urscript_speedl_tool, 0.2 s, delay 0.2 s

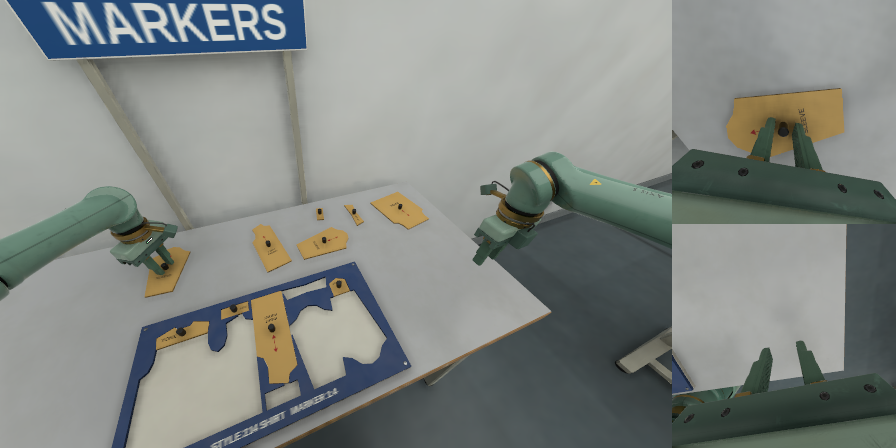R 353 416 333, 0 100 0, 92 0 40, 34. L -473 504 371, 0 100 0, -20 0 -98, 25. Base. Camera 523, 0 68 73, 100 0 0

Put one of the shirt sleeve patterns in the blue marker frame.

speedl(in_tool([0.000, 0.000, 0.000, 0.00, 0.00, 0.00]), a=5) # right
rq_move(175) # right
speedl(in_tool([-0.001, 0.000, -0.013, 0.00, 0.00, 0.00]), a=5) # left
rq_move(255) # left
set_base([0.000, 0.000, 0.00])
